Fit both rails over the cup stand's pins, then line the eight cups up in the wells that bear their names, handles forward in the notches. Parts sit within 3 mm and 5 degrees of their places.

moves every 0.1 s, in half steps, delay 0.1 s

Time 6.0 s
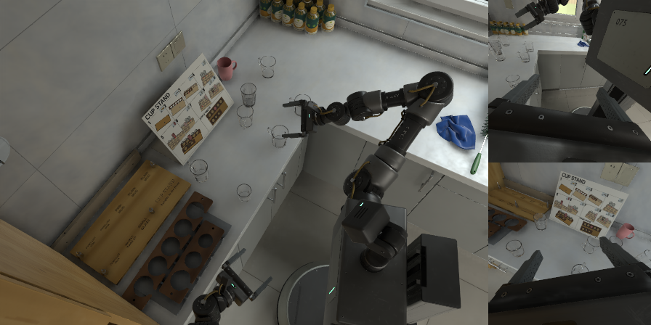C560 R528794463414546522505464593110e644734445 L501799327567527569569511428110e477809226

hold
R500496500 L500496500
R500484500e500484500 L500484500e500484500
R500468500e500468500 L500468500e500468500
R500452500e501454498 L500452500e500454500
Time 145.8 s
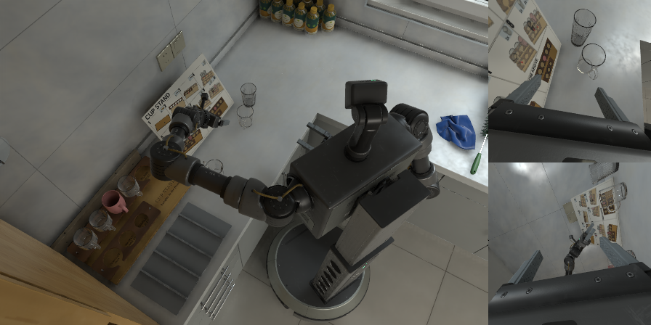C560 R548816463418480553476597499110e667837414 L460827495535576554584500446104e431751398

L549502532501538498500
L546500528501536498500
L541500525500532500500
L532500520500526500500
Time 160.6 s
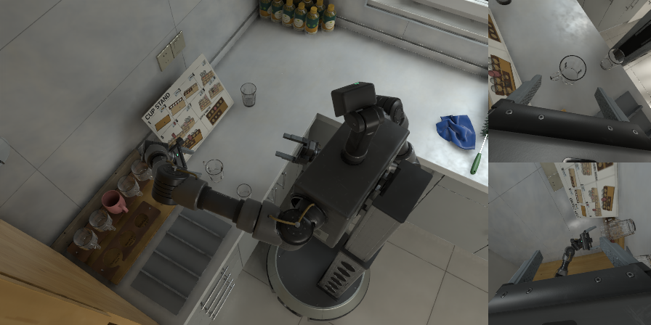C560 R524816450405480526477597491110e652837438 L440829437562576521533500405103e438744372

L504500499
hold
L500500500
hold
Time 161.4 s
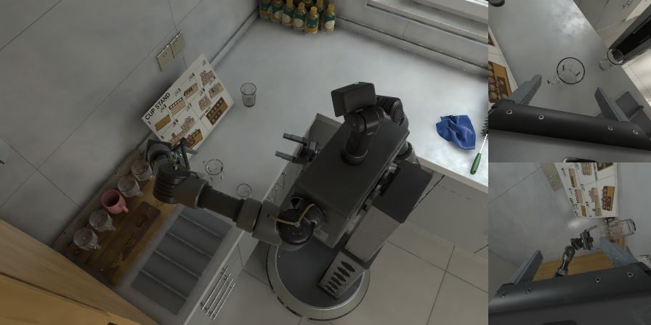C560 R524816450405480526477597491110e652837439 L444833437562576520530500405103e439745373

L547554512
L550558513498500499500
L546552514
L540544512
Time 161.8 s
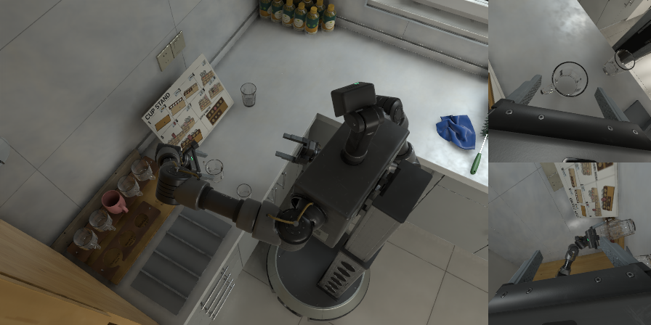C560 R524816450405480526477597491110e652837439 L453843440563575519530499405103e439751375

L529534509
L519524506
L511514503
hold
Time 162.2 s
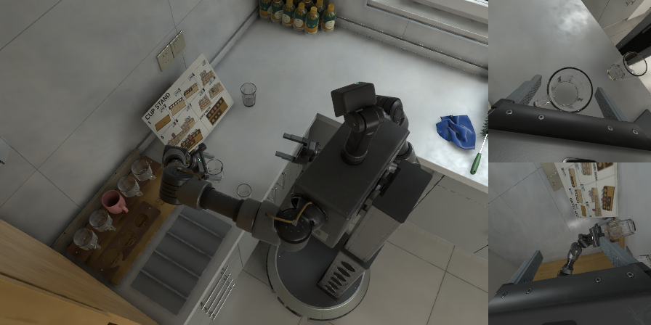C560 R524816450405480526477597491110e652837439 L458849442563576519530499405103e440756377

hold
hold
L500498500500500500460
L500498500500500500460
L500500500500500500460
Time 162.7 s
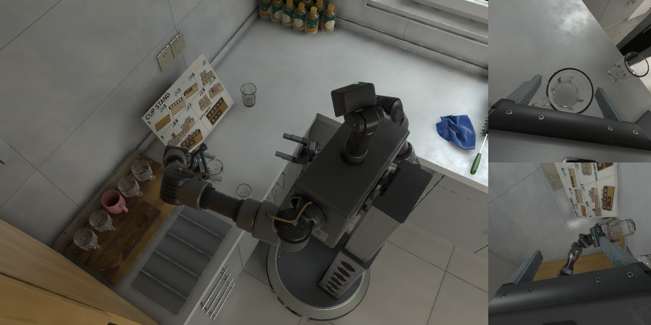C560 R524816450405480526477597491110e652837439 L458849442563576519530499405096e440756377

L500500500500500500460
L500500500500500500460
L500500500500500500490
L500500500500500500490
L500500500500500500490
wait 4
L500484500
L500466500
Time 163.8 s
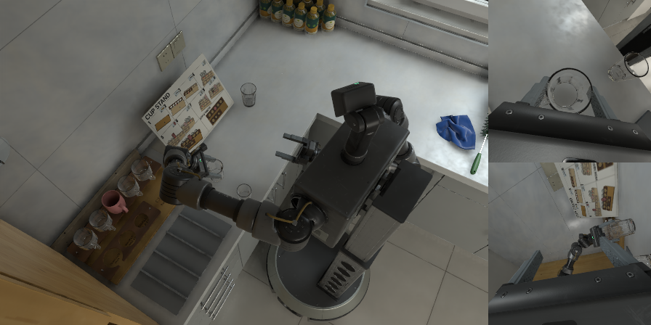C560 R524816450405480526477597491110e652837439 L458849442563576519530499405075e440756377

L495444496502494501500
L488432490500486500500
L477440485500474500500
L470458481501466498500
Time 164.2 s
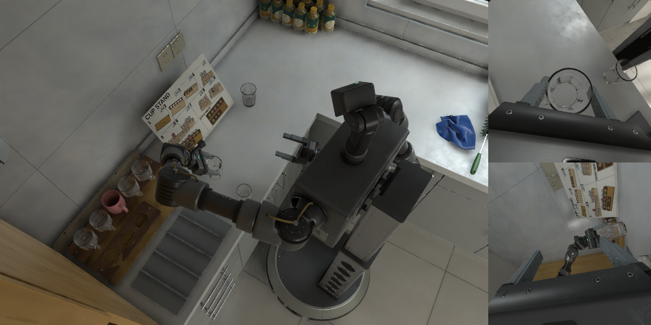C560 R524816450405480526477597491110e652837439 L457840441561576522534499406075e438750372

L465472477501462498500
L463474476501460498500
L465476477500460500500
L463476476500460500500
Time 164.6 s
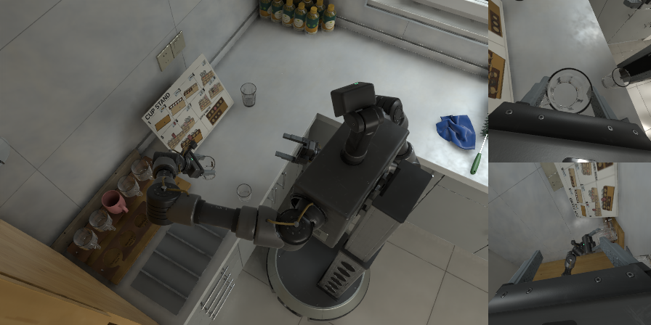C560 R524816450405480526477597491110e652837439 L451833437554575537557499418075e434747356

L463478478500462500500e492492429
L461480478500460500500e497492434
L461482478500460500500
L459482477502460501500
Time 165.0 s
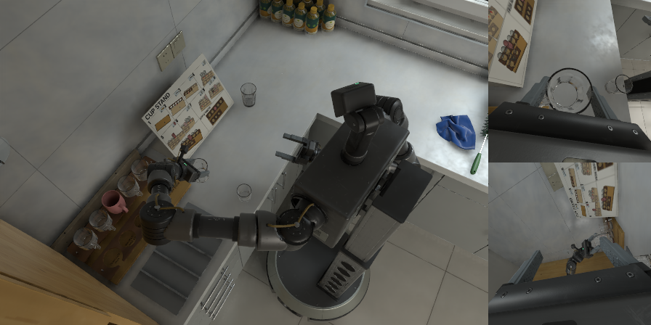C560 R524816450405480526477597491110e652837439 L442828432540576552580499440075e432746338

L459486477500460500500
L456486478500460500500
L454488478500460500500
L454490480500462500500
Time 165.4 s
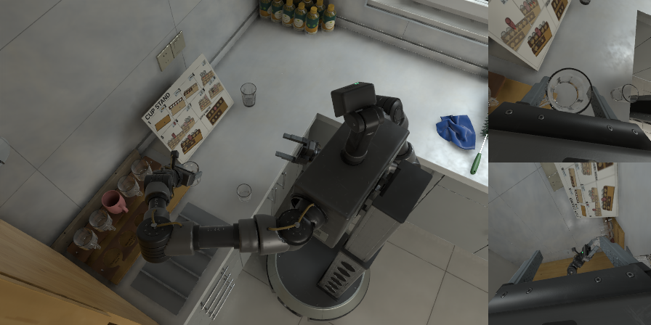C560 R524816450405480526477597491110e652837439 L434826428525576560592499462075e433746330

L454492480500460500500
L452494479500460500500
L453498477500460500500
L452498479500460500500
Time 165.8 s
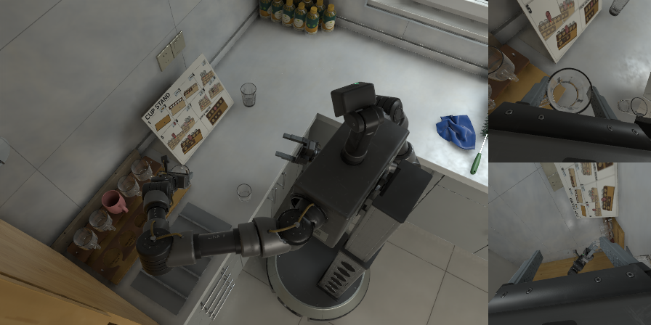C560 R524816450405480526477597491110e652837439 L425825423508576565599499489075e434747322

L450498479500460500500e504496478
L450498479500460500500
L450498479500460500500
L451498477500460500500
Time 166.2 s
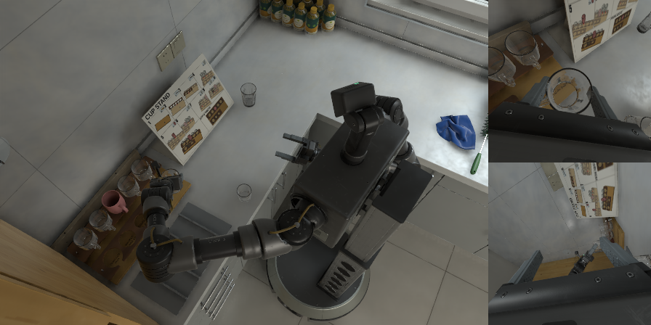C560 R524816450405480526477597491110e652838439 L415825419490576565599499517075e435747318

L451498477499460502500
L453498475499460502500
L456498474500460500500
L456498472500460500500
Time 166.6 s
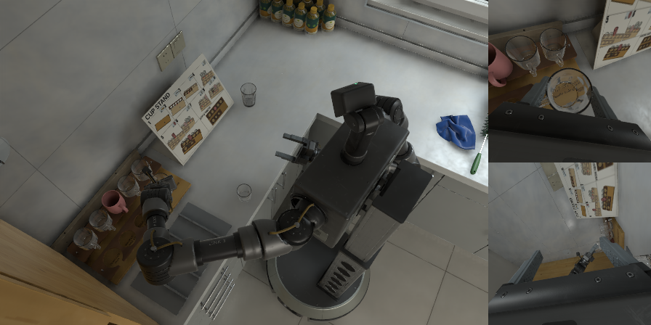C560 R524816450405480526477597491110e652838438 L405825414472576559590500544075e435748316

L459500471500460500500
L461498469500460500500
L464498468499460502500e499490510
L466498467499460502500
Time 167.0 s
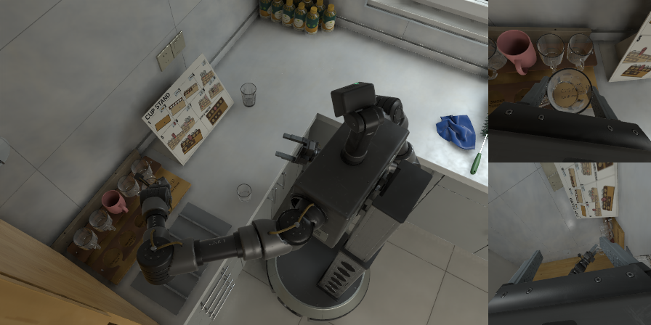C560 R524816450405480526477597491110e652838438 L396825408456576549574499567075e435748317

L469498465500460500500
L469496464500460500500
L470498462500460500500
L474498461500460500500
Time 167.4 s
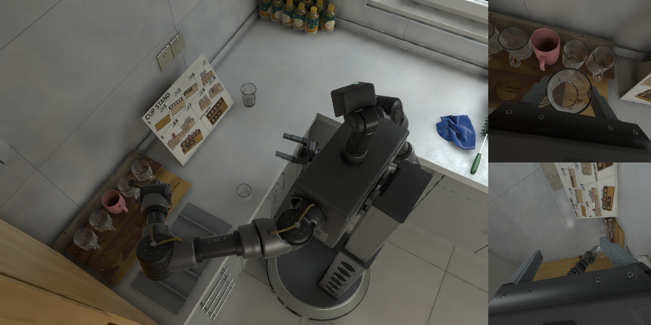C560 R524816450405480526477597491110e652838438 L389824401444575535552499585075e434746319

L477498460500460500500
L479498458498460501500
L479498458498460501500
L481498459500460500500e493492536
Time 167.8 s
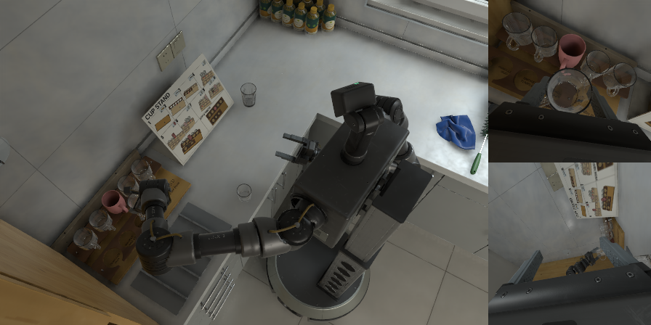C560 R524816450405480526477597491110e652838438 L384825393437575518527499596075e434746323

L480498456500460500500
L482498457500460500500
L482500457498460499500
L483498459498460499500
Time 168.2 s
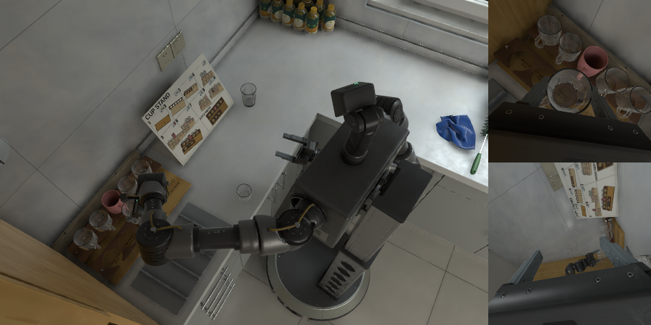C560 R524816450405480526477597491110e652837438 L379825383434576498495499600075e433745331

L483498459500460500500
L484498462500462500500e499490537
L488500465500468500500e499486537
L490496472499474502500e499492531
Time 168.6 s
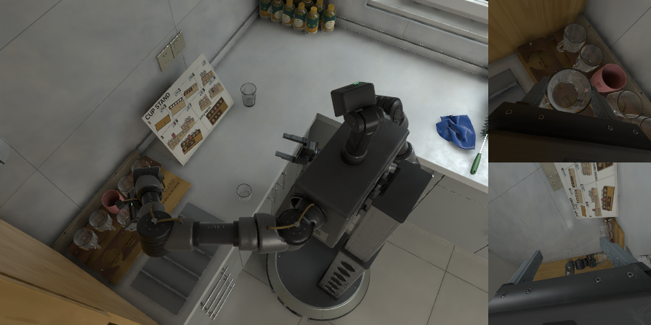C560 R524816450405480526477597491110e652837439 L376825375437576482471499596075e432745336

L493498481500480500500e499498523
L496498486498486499500e500502515
L498498493e500502506
Le499502502
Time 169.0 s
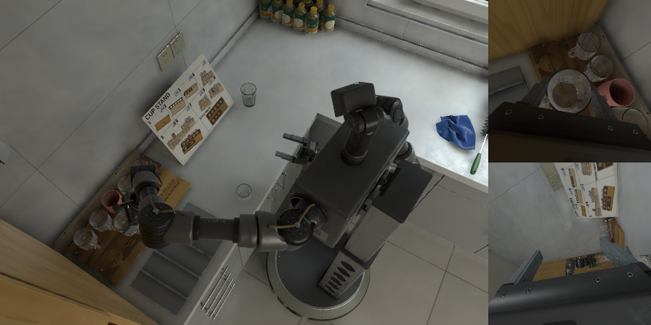C560 R524816450405480526477597491110e652837438 L374825371441576472457500590075e432744340

hold
hold
hold
L492500485
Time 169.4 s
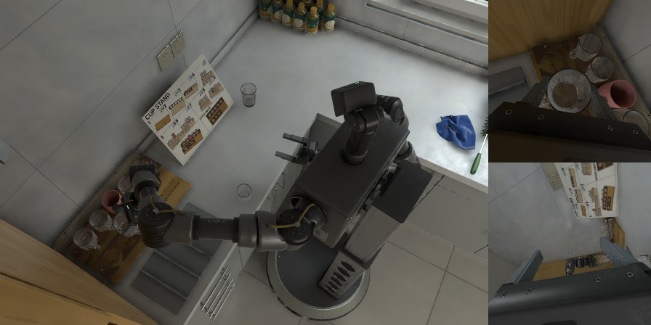C560 R524816450405480526477597491110e652837439 L374825371441575472456500590075e432744340

L479500466
L465502443
L453502427502500501500
L446506417
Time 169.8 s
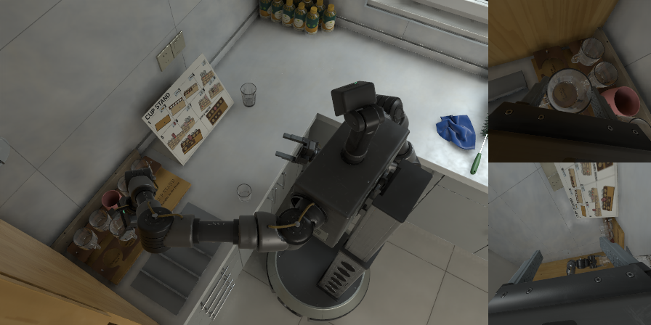C560 R524816450405480526477597491110e652837439 L370825365441576471456500590075e432745336

L446510417e506504447
L456526430
L470538453
L484544476
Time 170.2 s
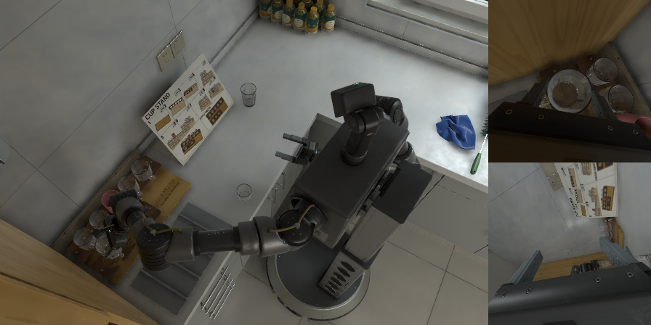C560 R524816449405480526477597491110e652838438 L360828349441576472456499590075e433747325

L496542493
L500538500e499536498
L502536501e498532499
L502534501e499526504
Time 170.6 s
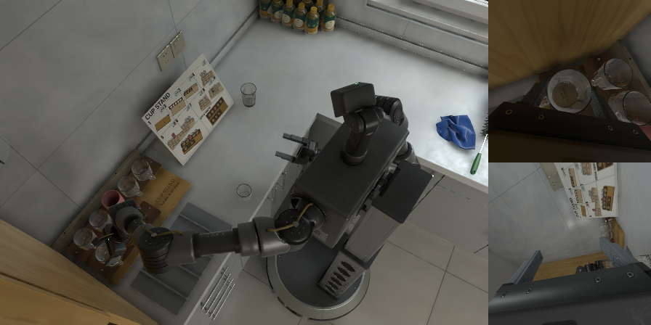C560 R524816450405480526477597491110e652838438 L358837346441576472457499590075e433753325

L501526502
L502514501
L502504501
hold
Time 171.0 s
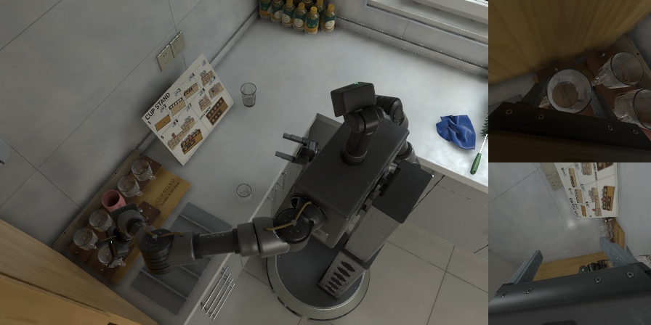C560 R524816450405480526477597491110e652837439 L358843346441576472456499590075e433757325

hold
hold
L502500501
L502502501
L502506501
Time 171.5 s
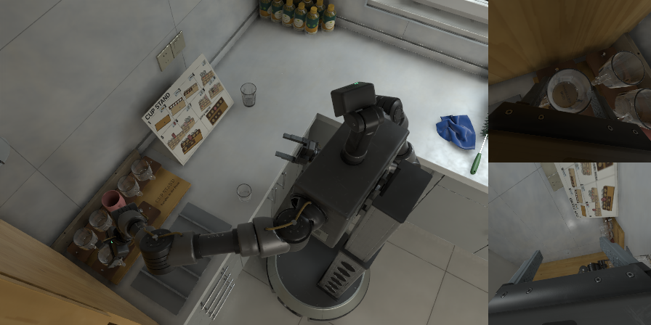C560 R524816450405480526477597491110e652837439 L358843345441576472456499590075e433757325

L502506501
L502506501
L501504502500500500514
L499502502500500500512
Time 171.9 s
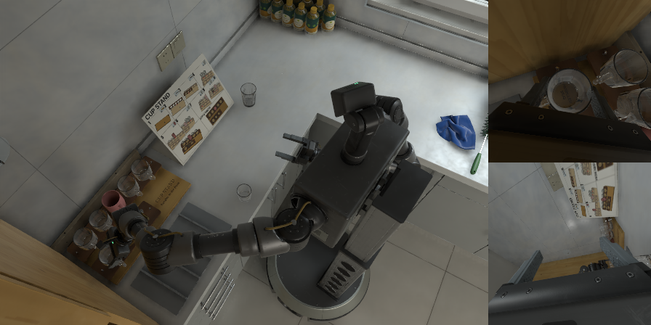C560 R524816450405480526477597491110e652837439 L358845345441576472456499590075e433758326

hold
L500500500
hold
hold
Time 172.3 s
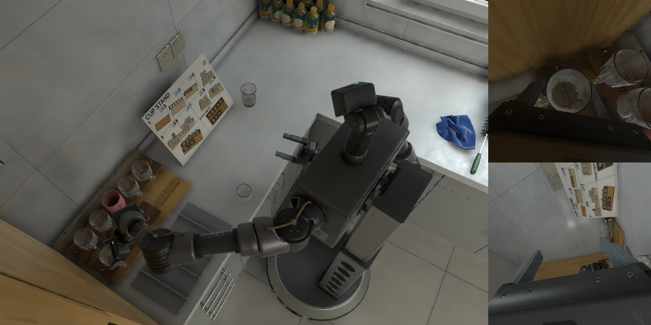C560 R524816450405480526477597491110e652837439 L358845346441576472457499590087e433758326

L508488502
L515476507
L522462511
L529456513500500500513
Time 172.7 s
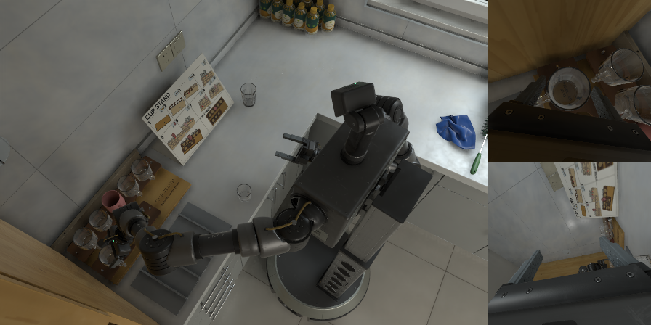C560 R524816450405480526477597491110e652837439 L360842347441576472457499590087e433757325

L542446527499504502500
L551444545499510502500
L558458572499520502500
L560478591499528502500e497478522
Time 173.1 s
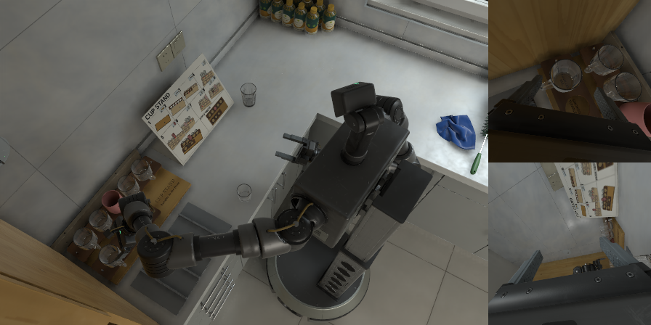C560 R524816450406480526477597491110e652837439 L370831356438575477463498593100e434750322

L562492605497534503500
L560496606497536503500
L562498606499536504500
L560496606499536502500
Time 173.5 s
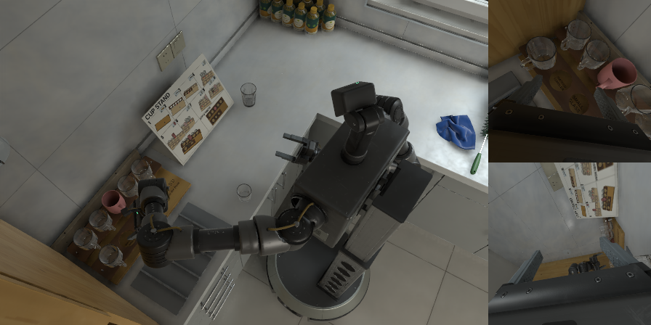C560 R524816450405480526477597491110e652837439 L381829374432573489484499599100e433748328

L561496608499538502500e498494549
L562498606501536504500e498496554
L562498606501536504500e501498552
L564496607501536502500e500500554
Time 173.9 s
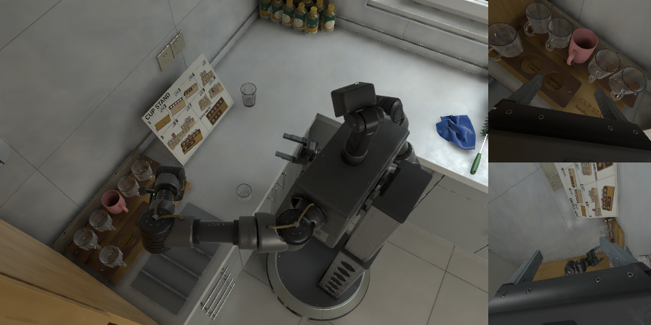C560 R524816450405480526477597491110e652838438 L393829396430571507509499600100e432747338

L562496605501536502500e503498553
L564498605501538504500
L564496605501538504500
L566496606501536502500
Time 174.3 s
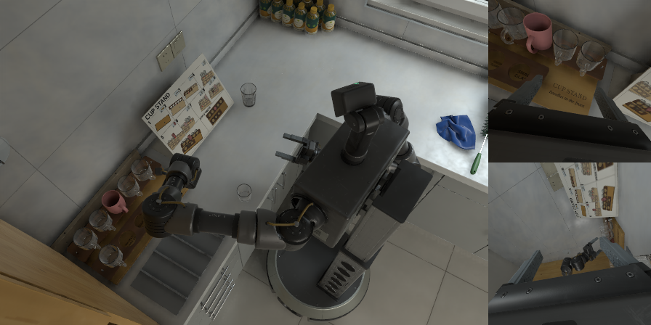C560 R524816450405480526477597491110e652837438 L408828420433569527538500593100e433748352

L566496606503536503500
L564496605503536503500e510502551
L563496603503536503500e511502547
L562494600503536503500e509502547
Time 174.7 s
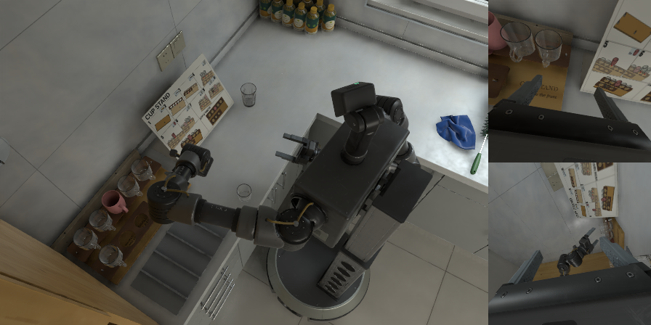C560 R524816450405480526477597491110e652837438 L419827439439567542557500582100e434749360

L556498586503530503500
L546498570504524501500
L533498550502518501500
L522496532502512501500
